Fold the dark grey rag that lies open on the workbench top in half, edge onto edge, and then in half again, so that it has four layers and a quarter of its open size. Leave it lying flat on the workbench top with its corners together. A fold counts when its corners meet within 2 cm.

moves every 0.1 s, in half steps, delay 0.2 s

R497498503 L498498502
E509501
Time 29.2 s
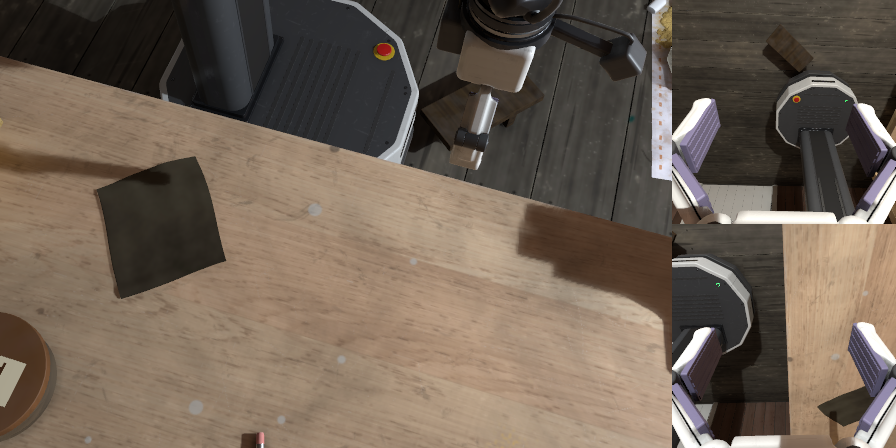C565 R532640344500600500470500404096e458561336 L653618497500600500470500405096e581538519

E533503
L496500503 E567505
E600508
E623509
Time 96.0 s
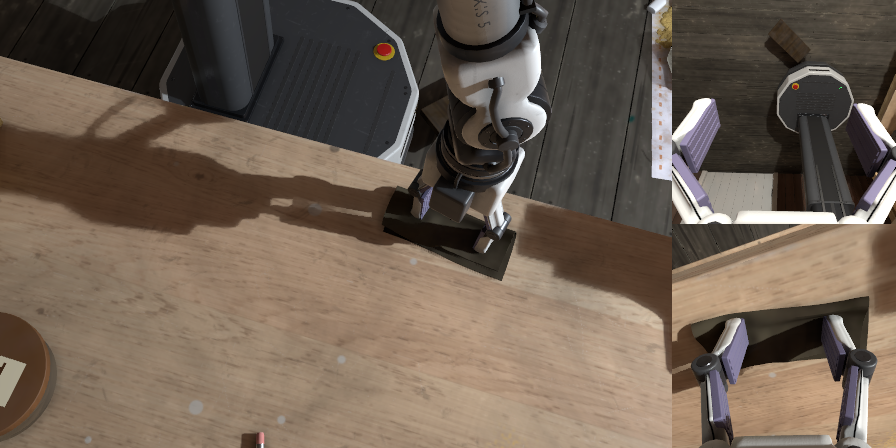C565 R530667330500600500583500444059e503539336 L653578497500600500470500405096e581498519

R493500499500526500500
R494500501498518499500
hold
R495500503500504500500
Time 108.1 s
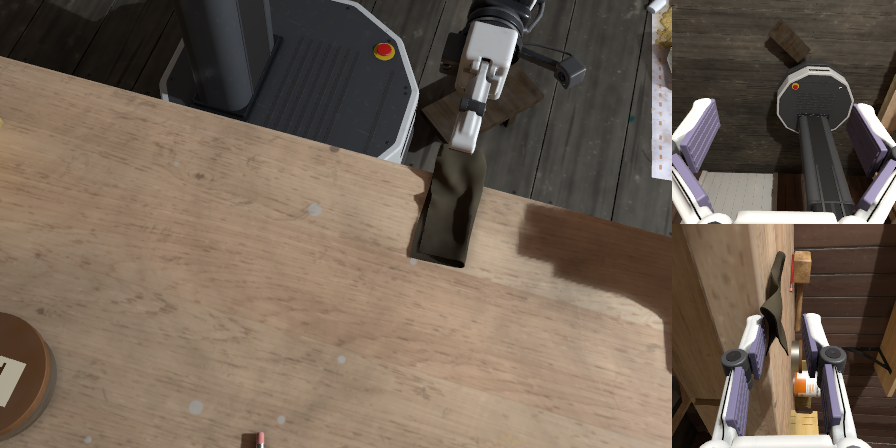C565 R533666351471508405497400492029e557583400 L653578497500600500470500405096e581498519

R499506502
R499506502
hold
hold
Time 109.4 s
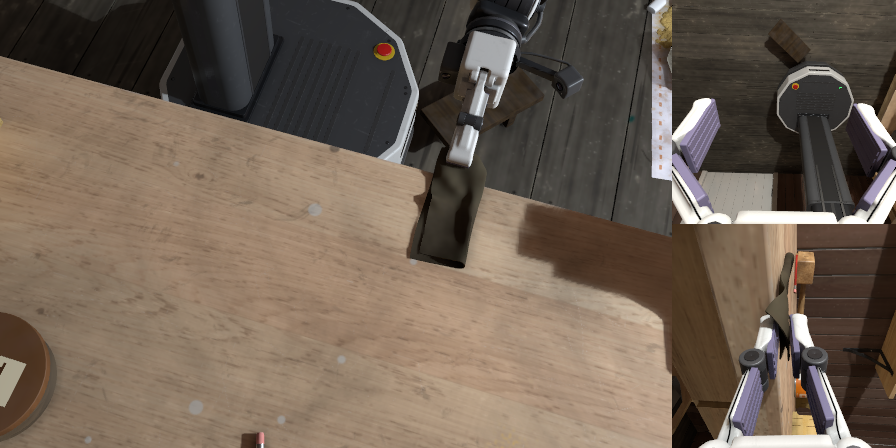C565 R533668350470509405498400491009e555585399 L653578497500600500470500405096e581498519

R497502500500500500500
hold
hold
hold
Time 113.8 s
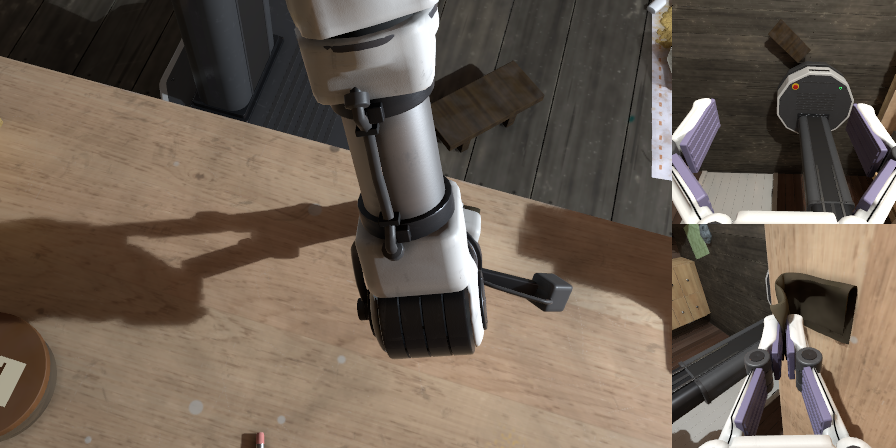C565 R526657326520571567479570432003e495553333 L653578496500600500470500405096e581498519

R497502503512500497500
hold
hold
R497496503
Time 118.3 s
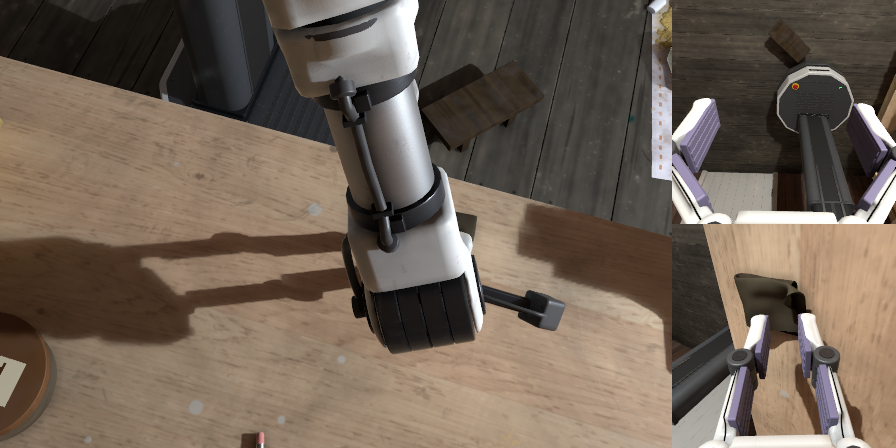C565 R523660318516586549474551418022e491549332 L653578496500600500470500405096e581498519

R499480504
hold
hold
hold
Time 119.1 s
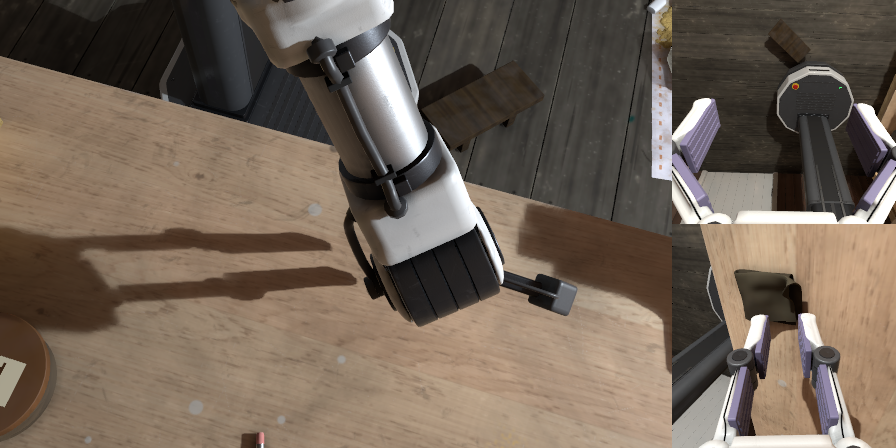C565 R523656317513591539473541413025e484543331 L653578496500600500470500405096e581498519

R521498525477498507500
R518498519477498507500
R512500517477500507500
R509500515474500507503
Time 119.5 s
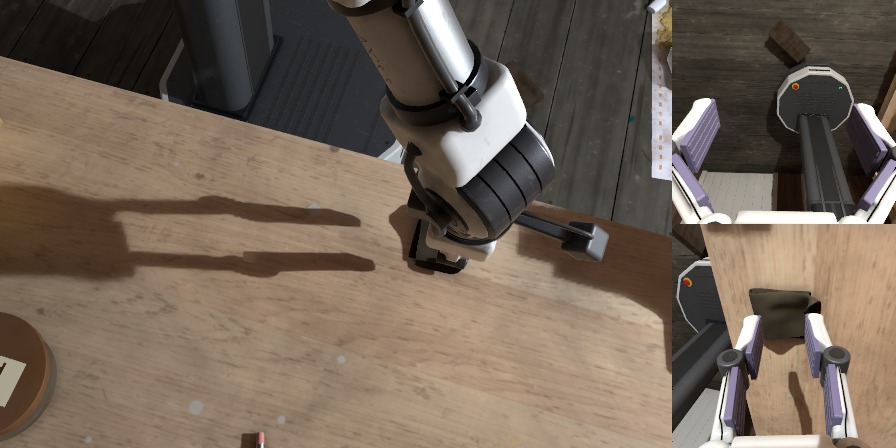C565 R529656322507597523471524407033e487538332 L653578497500600500470500405096e581498519

R504502511474500507500
R502504507477500507500
R501514506485500503500
R499524504
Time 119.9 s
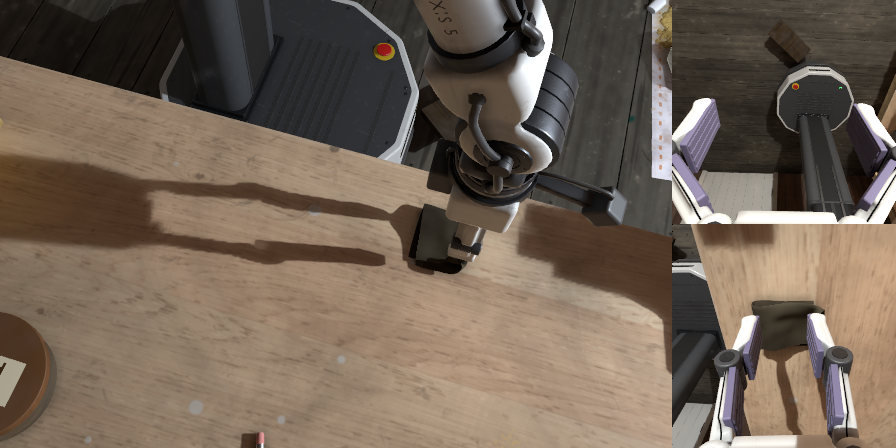C565 R531657324502600508471509405036e493534334 L653578496500600500470500405096e581498519

R497522503
R496516502
R497510503
R496508505
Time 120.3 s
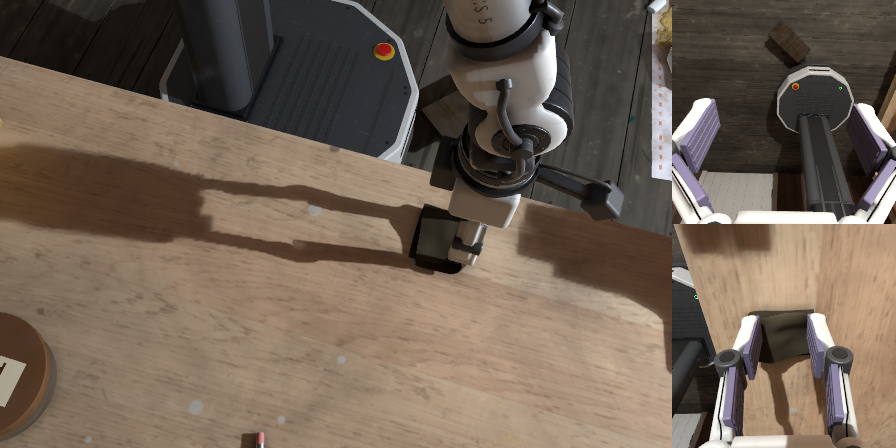C565 R532662325500600500471500404036e499536336 L653578497500600500470500405096e581498519

R495506506
R495506506
hold
R496500505
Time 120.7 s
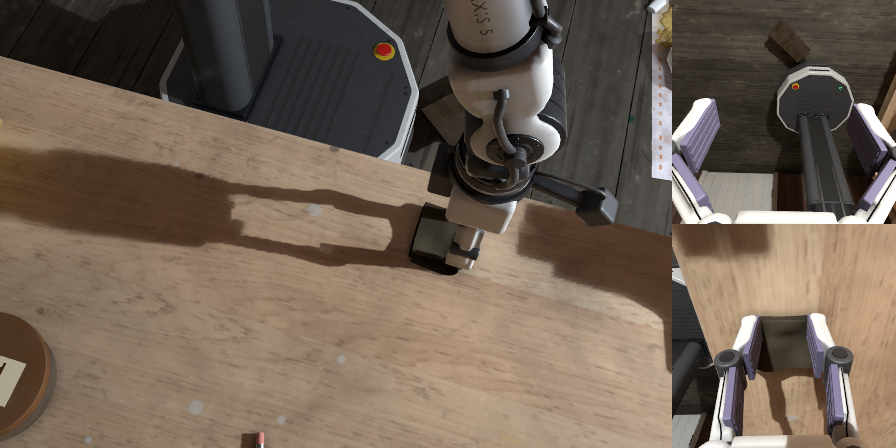C565 R532664325500600500471500404036e501537336 L653578497500600500470500405096e581498519

hold
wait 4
R497500503
R497504503500502500500
R496508505
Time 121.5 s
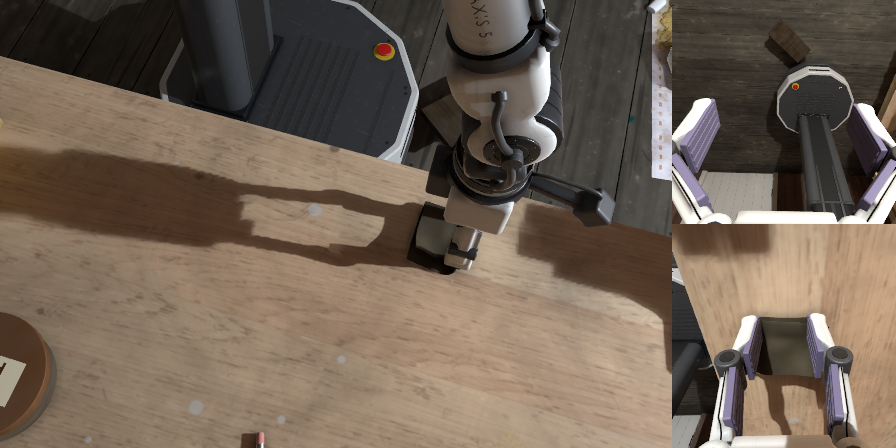C565 R532665325500600500471500404036e502538336 L653578497500600500470500405096e581498519

R496506505
hold
R496504505
hold
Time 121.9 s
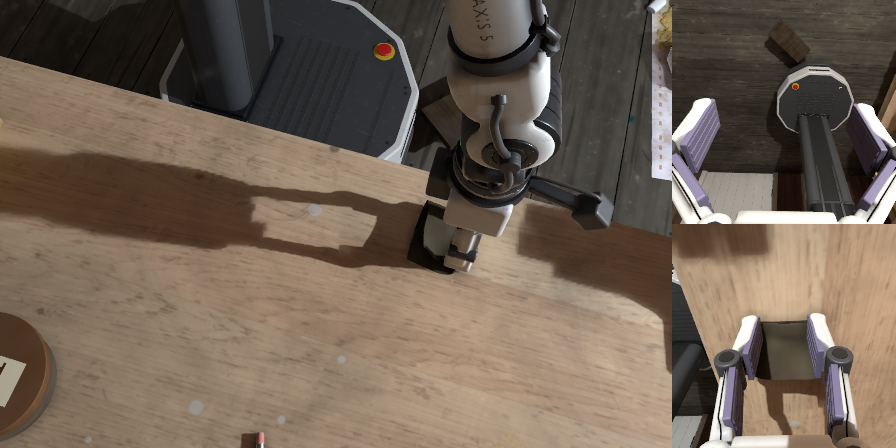C565 R532666325500600500470500405036e503539336 L653578497500600500470500405096e581498519

R496504505
hold
hold
hold
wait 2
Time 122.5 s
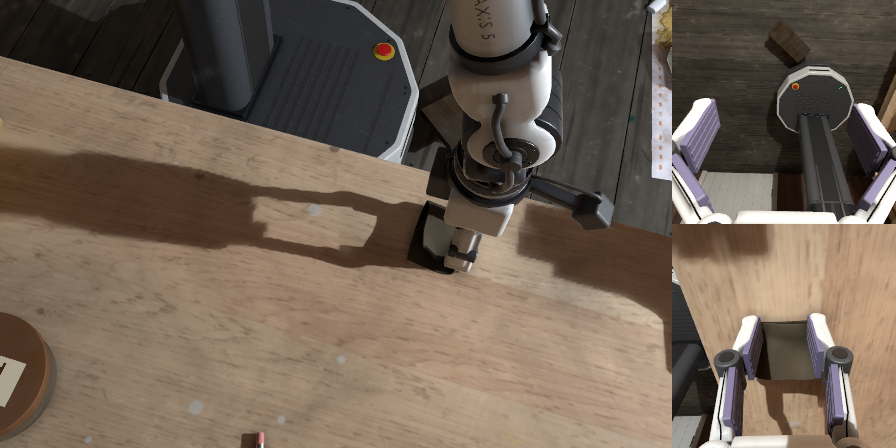C565 R532666325500600499470499405036e504539337 L653578497500600500470500405096e581498519

hold
hold
R496506505
hold
R496504505
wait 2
R496498505
R496492505
R498486506
R495480506502500501500
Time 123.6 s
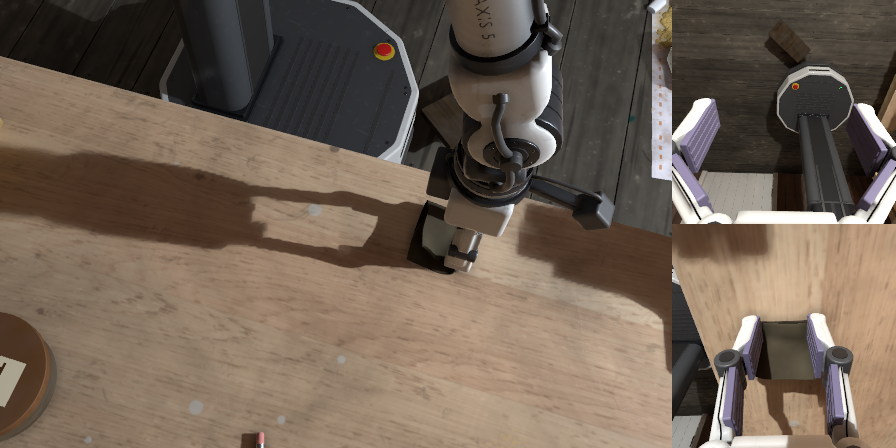C565 R532666325500600500470500405036e503539337 L653578497500600500470500405096e581498519

R495474506503500503500
R492470507503500505500
R488470508502500507500
R487474507501500508500
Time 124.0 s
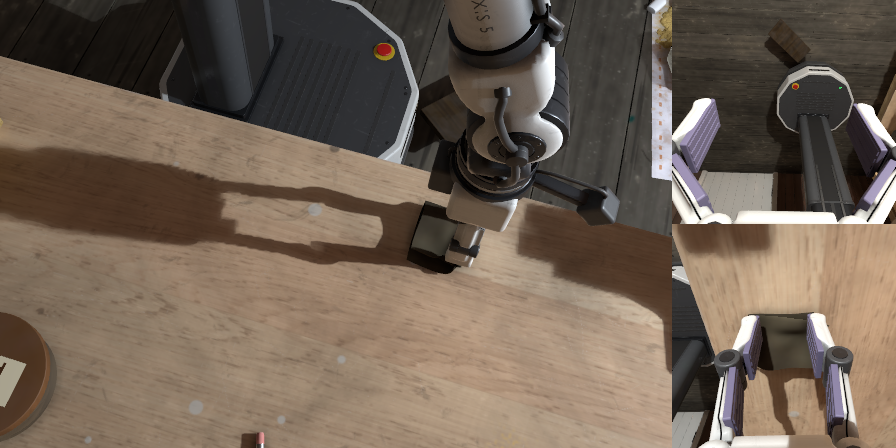C565 R532663325499600501470500405036e501537336 L653578496500600500470500405096e581498519

R484478507502500510500
R481482508504500511500
R478486508503500512500
R478490508503500512500
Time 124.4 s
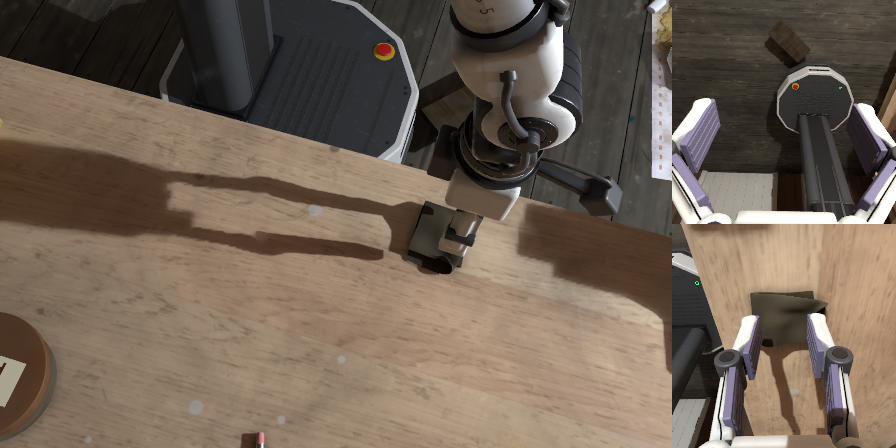C565 R529658326493600503470501405036e498534335 L653578497500600500470500405096e581498519

R485492506
hold
hold
hold
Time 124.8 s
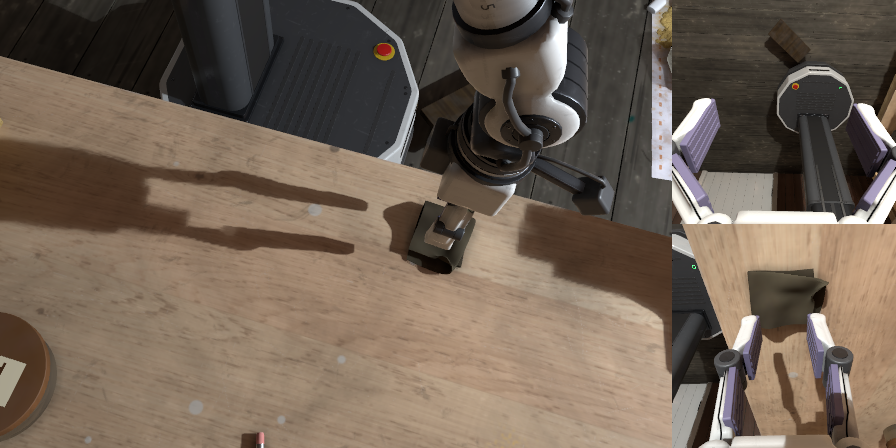C565 R526656327487599505470501405036e497533335 L653578497500600500470500405096e581498519

hold
R497498503
hold
R496498502
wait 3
R489504507498500496500
R483510509496500492500
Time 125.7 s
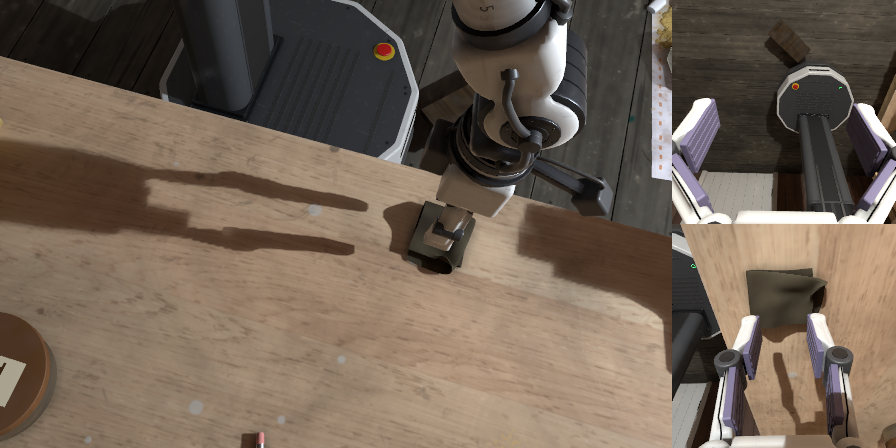C565 R526657327487599505470501405036e497533335 L653578497500600500470500405096e581498519

R480514512496500486500
R483514512496500486500
R490512510496500486500
R495512506496500486500
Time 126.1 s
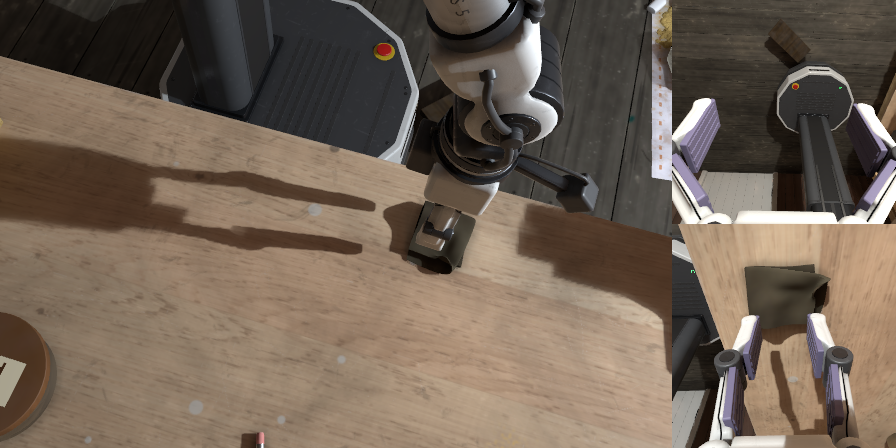C565 R524659328491600503470500404036e492535334 L653578497500600500470500405096e581498519

R498510506
R499510507
R499508507
R498508506
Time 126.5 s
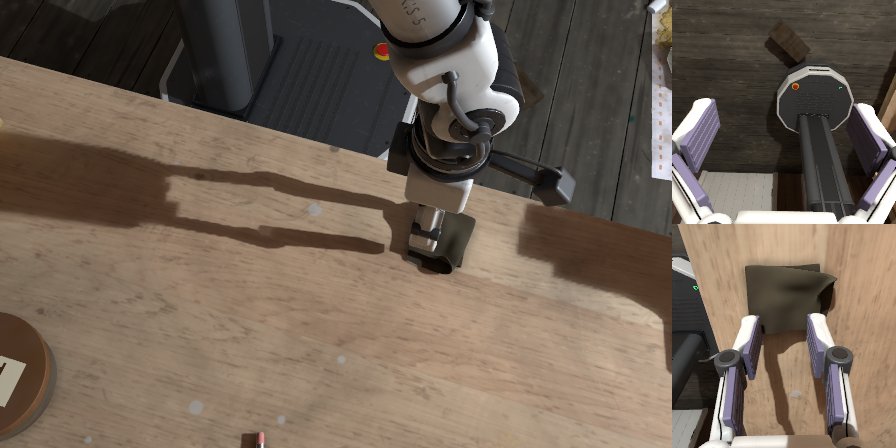C565 R523662329500600500470500404036e487537332 L653578497500600500470500405096e581498519

R497508503
R497508503
R499504504
hold
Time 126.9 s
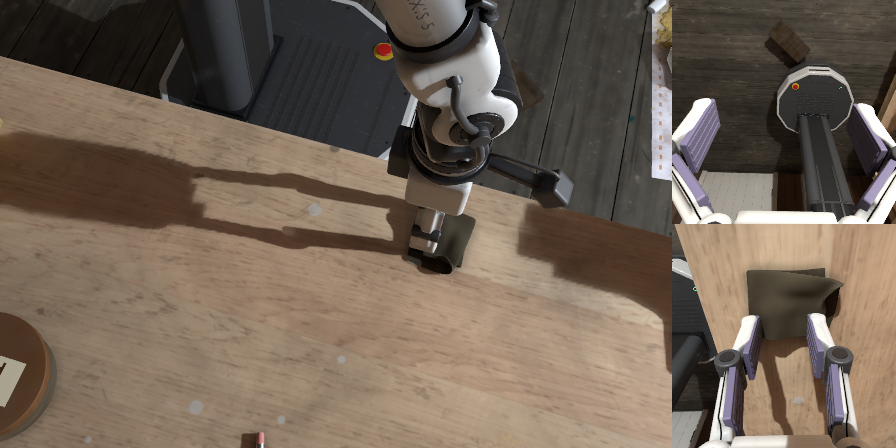C565 R523664329500600500470500404036e490538333 L653578497500600500470500405096e581498519

hold
hold
hold
R497500503498500499500
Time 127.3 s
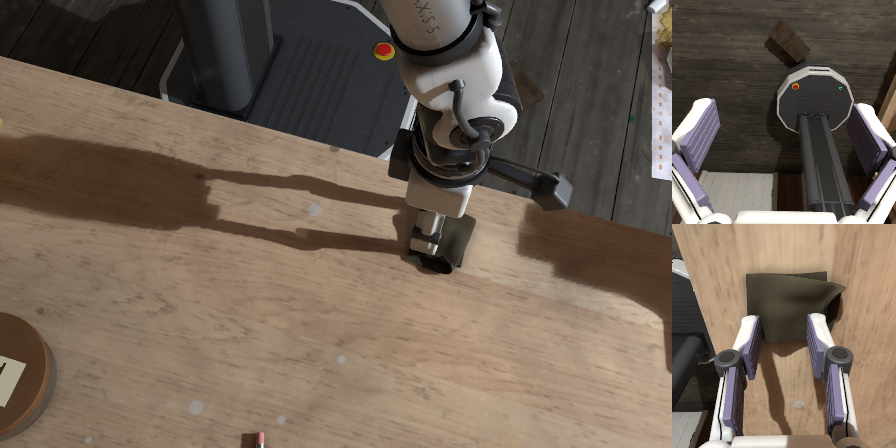C565 R523665329500600500470500404036e492538333 L653578497500600500470500405096e581498519

R497502503
R496504505
R497504503
R497504503
hold
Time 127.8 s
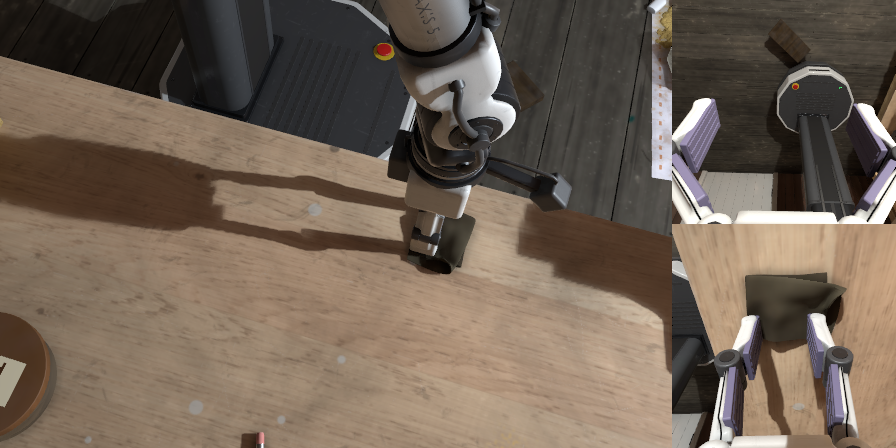C565 R523666329500600500470500405036e492539333 L653578497500600500470500405096e581498519

hold
hold
hold
hold
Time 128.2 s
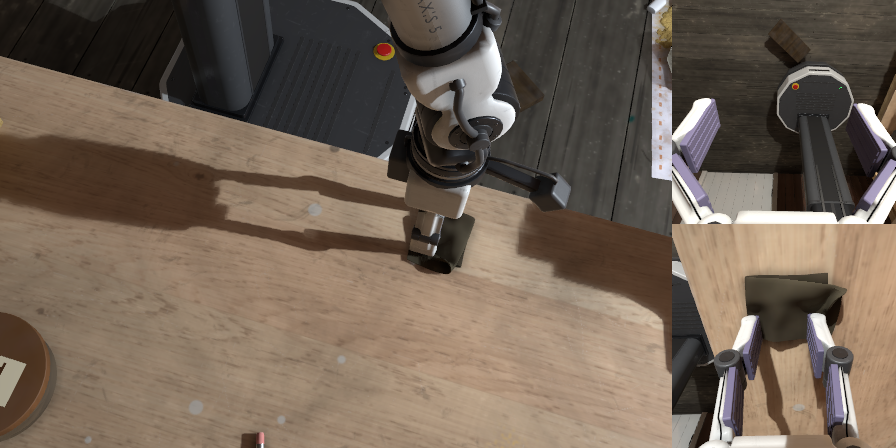C565 R523666329500600499470499405037e493539333 L653578497500600500470500405096e581498519

hold
R497500503
hold
R497502503
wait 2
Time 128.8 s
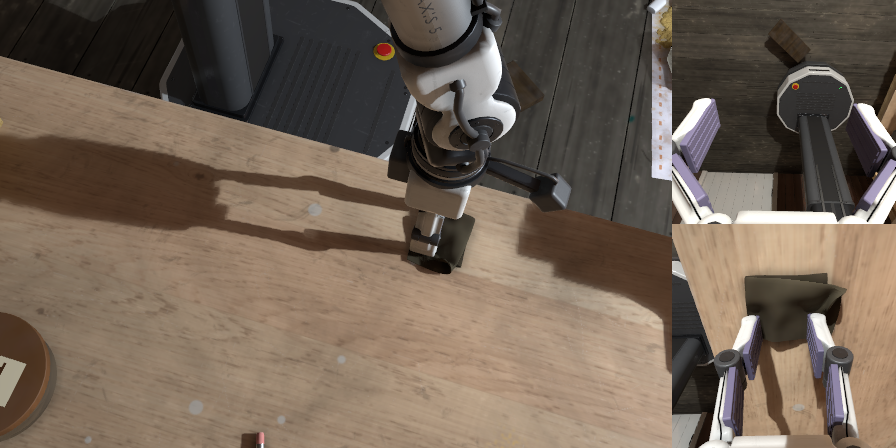C565 R523666329500600499470500405036e493539333 L653578497500600500470500405096e581498519

hold
R497496503
R497488503
R497482503
R497478503502500501504
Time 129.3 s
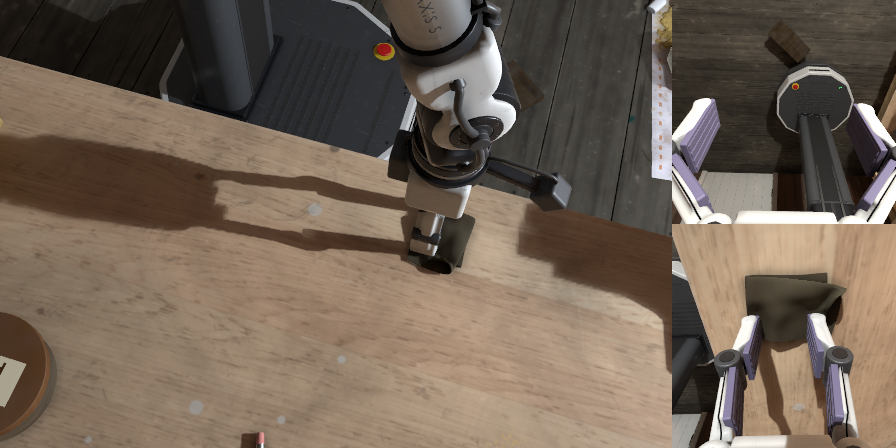C565 R523666329500600500470500405036e493539333 L653578497500600500470500405096e581498519

R497476503502500504500
R500476503502500510512
R506476499503500512500
R510474498504500514510
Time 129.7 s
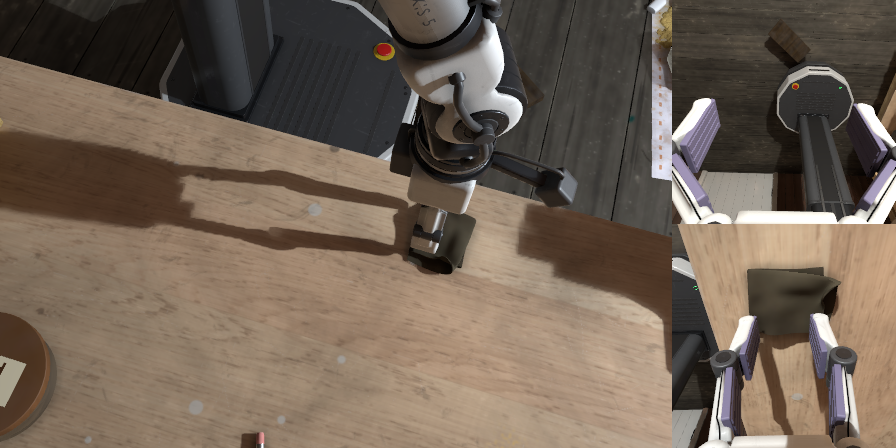C565 R523663329499600500470500404040e489537333 L653578496500600500470500405096e581498519

R512474497504500514500
R512474497504500514508
R511476496503500515500
R511476496505500517509
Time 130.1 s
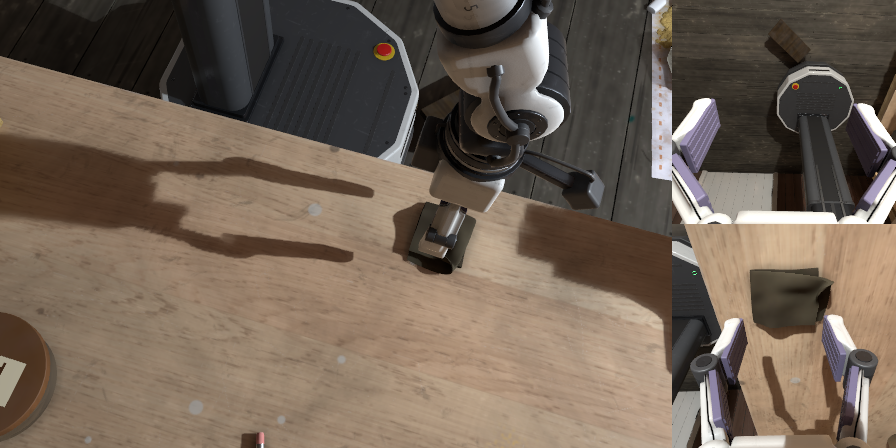C565 R526657328489599504470500404064e494534335 L653578497500600500470500405096e581498519

R512478494505500519500
R515480494507500521509
R519482492507500521500
R522480489505500519510
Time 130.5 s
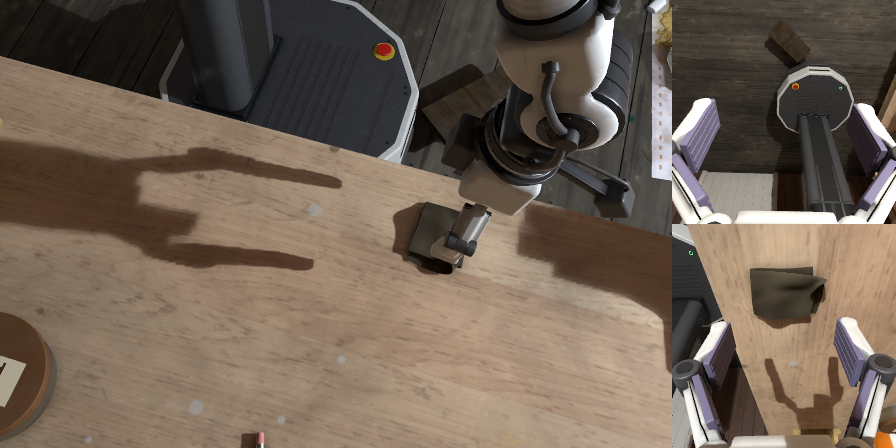C565 R529653326478597507470500405081e503532338 L653578497500600500470500405096e581498519

R522482489505500519500
R522484489503500518500
R514490496503500512500
hold
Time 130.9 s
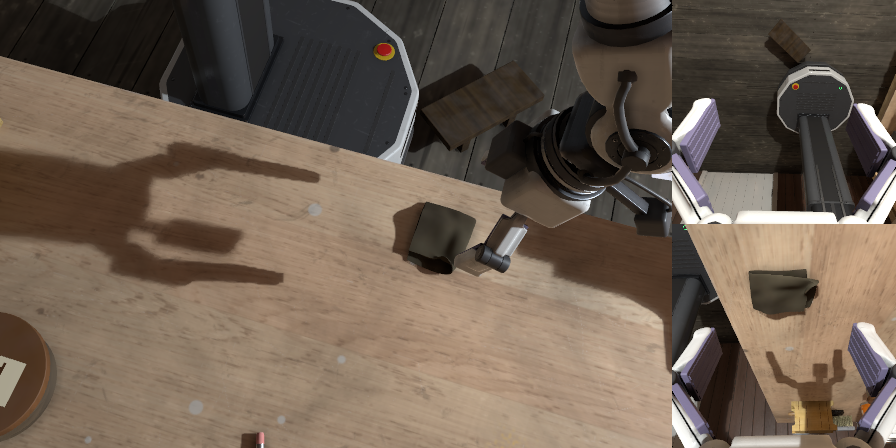C565 R533650324465593512470501405096e514533343 L653578497500600500470500405096e581498519

hold
hold
hold
R506488505498500496500
